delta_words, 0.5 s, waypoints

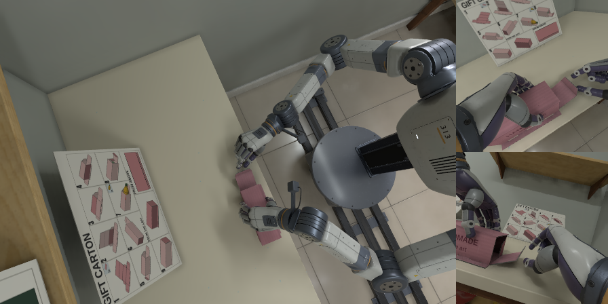R 49 944 113, -44 57 -69, -65 -74 -20, 12, tips 15 28 125, 15 65 126, 6 43 74, -10 40 66, -21 39 60. L 90 926 -11, -9 94 33, 97 0 26, 64, tips 15 -9 125, 21 -91 128, 4 -85 126, -12 -85 122, -28 -86 109. Camera 989, 0 99 16, 100 0 0

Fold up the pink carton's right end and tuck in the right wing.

R down 11 near 3 tipnear 6 cw 5 tipleft 1 close 1t500500500i499500499m500500500r500500500l500500500 L down 1 tipaway 0 close 15t500486499m501513498r500500500
